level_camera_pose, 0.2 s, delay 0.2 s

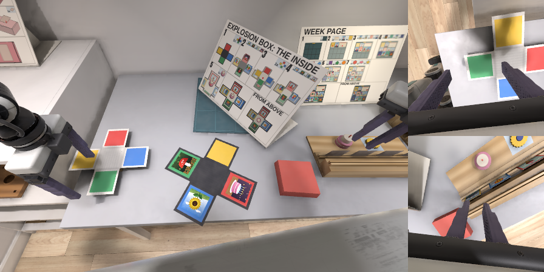R 458 419 291, -8 99 7, 76 11 -65, 28. L -330 448 202, 1 100 0, -6 0 100, 108. Base. Head -10 54. Camera 564, 0 81 59, 100 0 0
R615605323492599507576511435028 L417612300501600500494500600108 B500500500 E500500

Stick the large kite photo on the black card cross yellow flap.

R644600320495599511543512410028
